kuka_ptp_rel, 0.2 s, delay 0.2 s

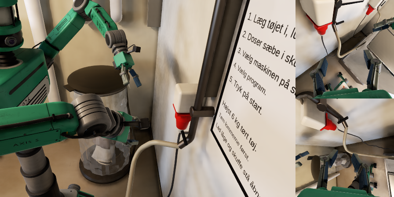R joints 151 51 35 103 -36 -41 43, 557 -288 1296, 44 56 -71, -19 -71 -68, 40. L joints 140 21 56 102 -48 -25 41, 536 -16 1319, 39 -64 -66, -45 -76 48, 93. Torso joints 430. Camera 569 -758 1718, 3 85 -53, 100 -1 5

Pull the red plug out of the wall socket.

R: PTP_REL {A1 -5.01, A2 1.20, A3 0.87, A4 1.80, A5 0.41, A6 11.04, A7 -0.40}
L: PTP_REL {A1 -0.35, A2 -3.87, A3 -8.14, A4 0.07, A5 -2.28, A6 15.73, A7 -0.78}
